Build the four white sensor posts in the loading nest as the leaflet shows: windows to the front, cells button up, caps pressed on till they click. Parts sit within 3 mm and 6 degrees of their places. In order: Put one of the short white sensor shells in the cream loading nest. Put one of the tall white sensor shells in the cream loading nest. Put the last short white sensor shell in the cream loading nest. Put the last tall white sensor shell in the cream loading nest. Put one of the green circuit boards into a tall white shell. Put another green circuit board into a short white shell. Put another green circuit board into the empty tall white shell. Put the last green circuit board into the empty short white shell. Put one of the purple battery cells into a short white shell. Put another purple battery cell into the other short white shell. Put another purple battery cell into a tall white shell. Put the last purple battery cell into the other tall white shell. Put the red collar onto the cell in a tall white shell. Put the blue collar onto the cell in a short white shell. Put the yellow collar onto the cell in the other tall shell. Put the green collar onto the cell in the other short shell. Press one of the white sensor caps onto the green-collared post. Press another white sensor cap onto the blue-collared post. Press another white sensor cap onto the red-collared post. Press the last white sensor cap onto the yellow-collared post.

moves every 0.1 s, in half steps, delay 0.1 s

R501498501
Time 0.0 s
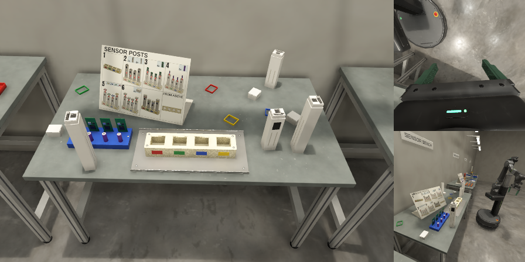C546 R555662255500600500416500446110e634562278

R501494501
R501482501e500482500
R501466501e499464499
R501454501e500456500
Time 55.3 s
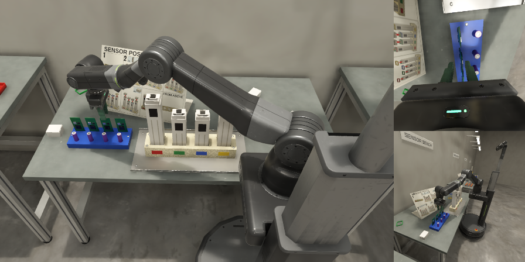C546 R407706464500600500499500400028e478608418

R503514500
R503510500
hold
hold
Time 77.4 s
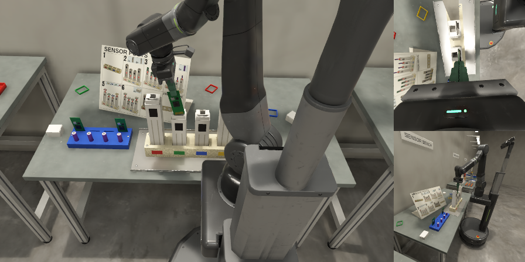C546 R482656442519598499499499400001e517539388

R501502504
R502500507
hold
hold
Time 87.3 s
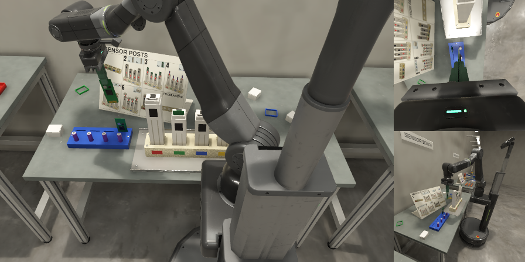C546 R425650451510599500499500400001e486554399

R592426475498500493500
R587444479500500492500
R582472482500500492500
R578496486
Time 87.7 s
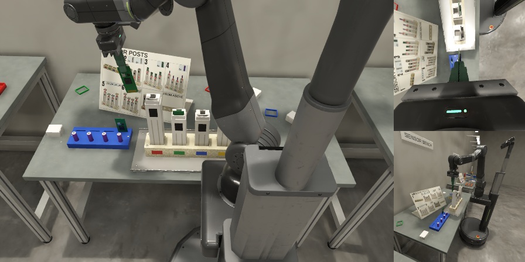C546 R444634445515599500499500400001e503544391

R562508491499500496500
R542510494
R524510495500500497500
R515506496
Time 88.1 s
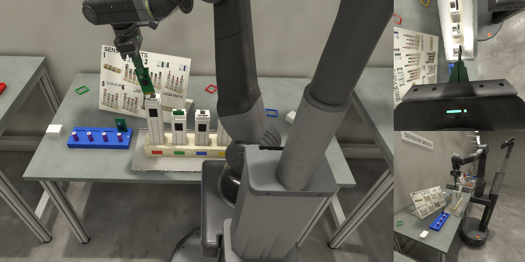C546 R458635443518598499499500400001e511541388

R508502497
hold
hold
R503500500
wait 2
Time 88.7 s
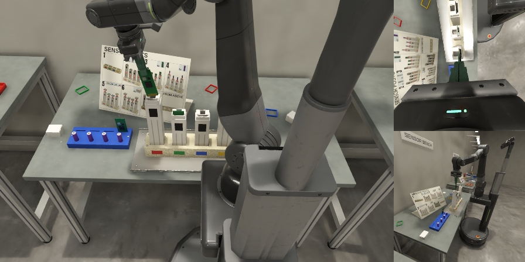C546 R459636442519598499499500400001e512540387

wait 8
R503502500
R504506499501500499500
R504508496
R506510494
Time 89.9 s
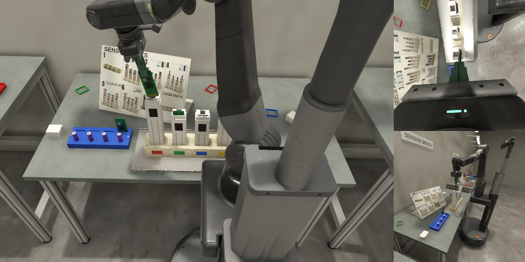C546 R460637442520598500499500400001e512541387

R506510497
R504508499
R503504503
R502502507
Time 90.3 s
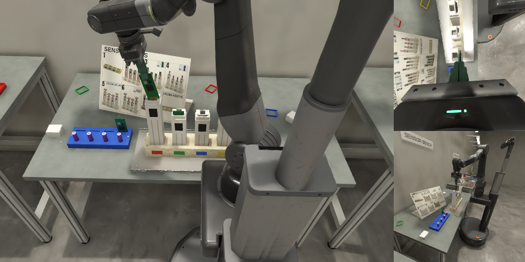C546 R460640442520598500499500400001e511541387

R502500507
hold
hold
hold
R494500500
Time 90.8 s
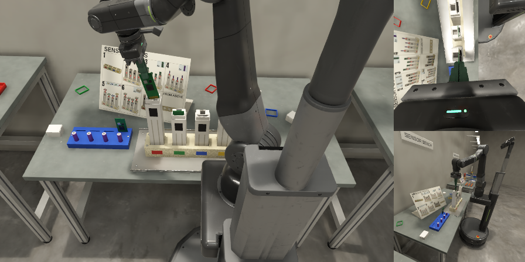C546 R460640443520598500499500400001e511541388

R492500500500500503500
R503500500500500511500
R517502500500500520500
R525504500499500524500
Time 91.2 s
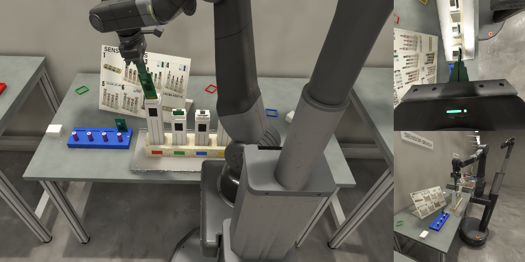C546 R459640443514599500499500400001e512541388

R524510498500500523500
R516520498500500514500
R508532497
R504548499
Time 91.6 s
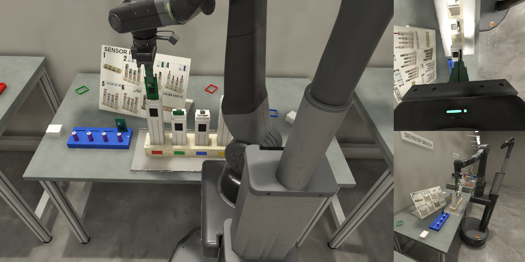C546 R463644443500600500499500400001e519539385

R503556500
R501554499
R503548497
R503538497
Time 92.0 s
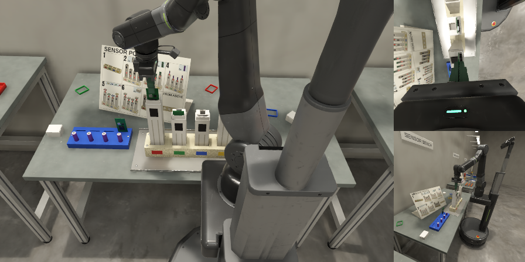C546 R463656442501600500499500400001e514540389

R504528499
R501516499
R501508499
R501504499
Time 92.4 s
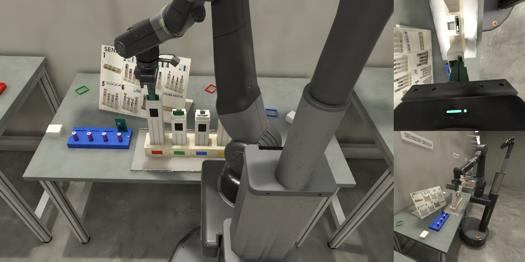C546 R463661442500600500499500400001e510542391

hold
hold
hold
R504500499500502500516
hold
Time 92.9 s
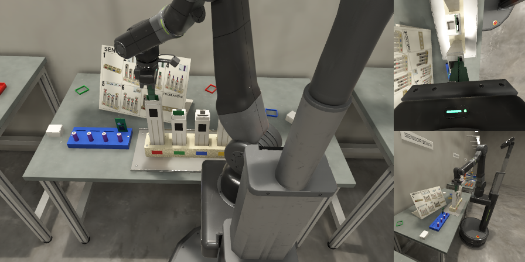C546 R463661442500600500499500400001e510542391

hold
R503500500
hold
hold
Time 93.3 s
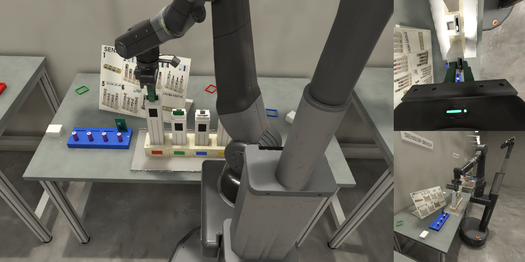C546 R463662442500600500498500400017e510542391

hold
hold
hold
R501480501
R497462506500500500511
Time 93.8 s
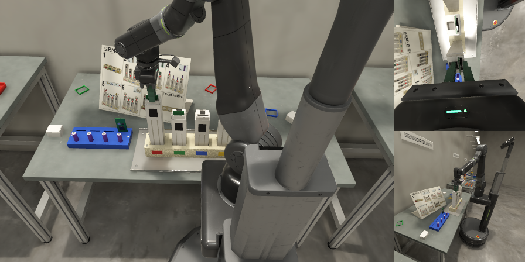C546 R463662442500600500498500400017e510542391

R485456510
R466464515
R445490525500498500500
R430520535
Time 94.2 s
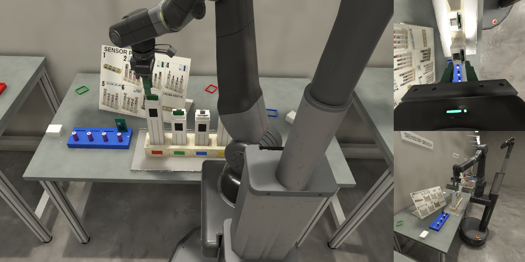C546 R459653444500600500498500400028e512541390

R428556539
R434584536
R440598533
R442604531
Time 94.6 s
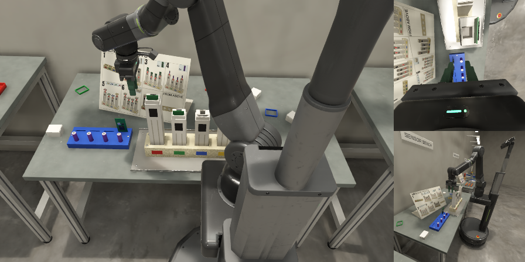C546 R444664453501600500499500400028e495550400

R441610529
R441608529
R450594529
R459576527
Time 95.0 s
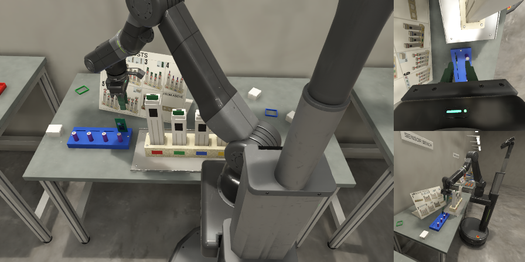C546 R430688460501600499499499400028e476566411

R472554517
R485534507
R493518502
R497510500
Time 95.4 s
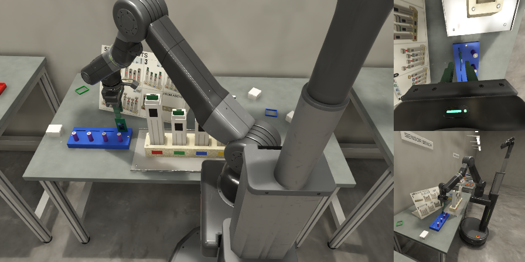C546 R423702464501600500499500400028e468577417

R500504500
R501500499
hold
hold
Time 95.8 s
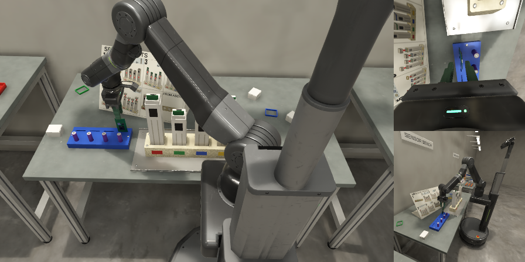C546 R423703464500600500499500400028e467578417

hold
R503508497
R503520497
R503522497
R501520496500500500472
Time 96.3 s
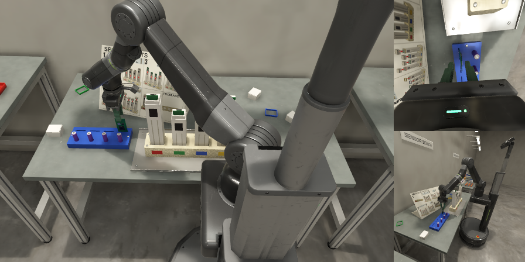C546 R423706464500600500499500400028e466579418

R501516496
R501510499
hold
hold
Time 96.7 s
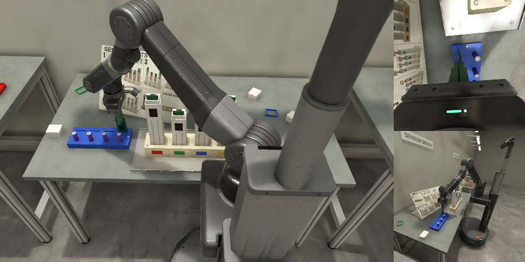C546 R423709464500600500499500400001e465581418

hold
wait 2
R501484499
R501466501
R507450504
